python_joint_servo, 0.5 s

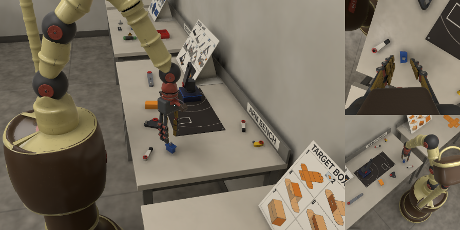R joints 10 18 12 122 0 28 -131, 473 -80 90, 0 0 -100, 86 51 0, 50. Torso joints 220. Base. Camera 249 -1201 901, 17 83 -53, 98 -21 0
arm.servo_j([0.180, 0.313, 0.217, 2.127, -0.005, 0.483, -2.284])
arm.gripper.move(0.050)
torso.move(0.220)
base.move(0.000, 0.000, 0.000)

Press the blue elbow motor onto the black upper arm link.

arm.servo_j([0.174, 0.375, 0.251, 2.100, -0.007, 0.416, -2.267])
